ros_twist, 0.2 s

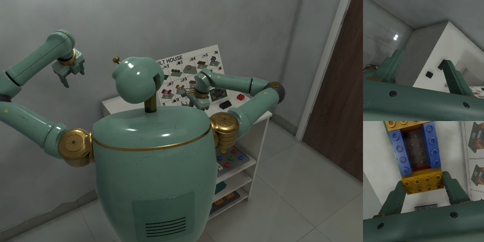R 487 -234 79, 8 18 -98, 94 32 14, 63. L 507 268 318, 43 0 -90, 61 -74 29, 73. Base. Camera -614 73 926, 77 -17 -61, -21 -98 2

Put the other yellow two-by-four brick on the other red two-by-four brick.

right_twist: {linear: {x: 0.012, y: 0.014, z: -0.002}, angular: {x: 0.00, y: 0.00, z: 0.00}}
right_gripper: {position: 0.053}
left_twist: {linear: {x: 0.000, y: 0.000, z: 0.000}, angular: {x: 0.00, y: 0.00, z: 0.00}}
left_gripper: {position: 0.073}
cmd_vel: {linear: {x: 0.000, y: 0.000}, angular: {z: 0.00}}
